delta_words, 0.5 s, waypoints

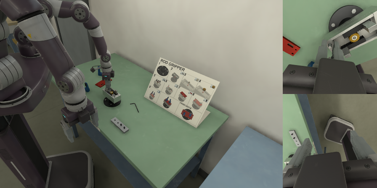R -200 517 432, 0 100 0, -69 0 -72, 94. L -204 706 982, 0 100 0, -2 0 -100, 15. Base. Camera 1602, 2 62 79, 100 -3 0

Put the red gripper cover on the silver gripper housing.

R right 0 L left 2 up 17 away 4 ccw 1 open 40
